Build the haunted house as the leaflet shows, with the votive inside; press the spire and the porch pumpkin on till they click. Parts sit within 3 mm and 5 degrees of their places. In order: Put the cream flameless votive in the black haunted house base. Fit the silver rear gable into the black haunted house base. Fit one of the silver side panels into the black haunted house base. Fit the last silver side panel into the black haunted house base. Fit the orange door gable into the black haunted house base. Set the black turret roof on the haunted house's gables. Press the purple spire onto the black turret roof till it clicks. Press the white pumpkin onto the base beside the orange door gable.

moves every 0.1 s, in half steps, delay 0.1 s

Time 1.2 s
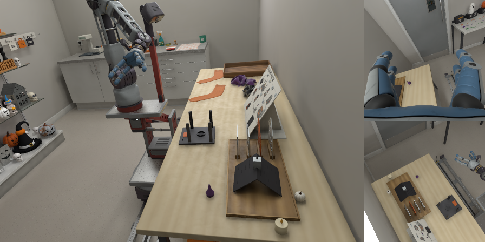C527 R440556493486529405409534524126t518426647i518574647m482574647r482426647e394483606

hold
R501494502
R501482504e506482508
R500464507e514462517
R501450509e519450523
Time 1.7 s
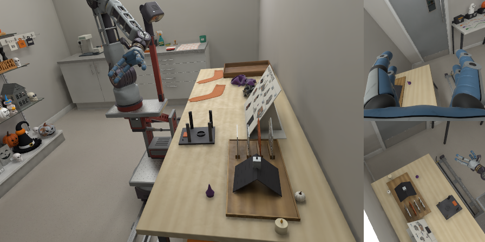C527 R440554493486529405409534524126t518426647i518574647m482574647r482426647e393482607

R500446503e517452525
R500450500e519454523
R500454500e521454519
R499460498e526454516
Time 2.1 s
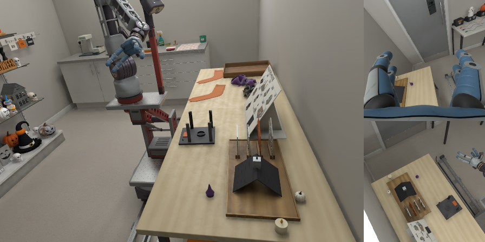C527 R440543494486529405409534524126t518426647i518574647m482574647r482426647e397472612

R499464496e530454511
R499476491e531462503
R499492491
hold
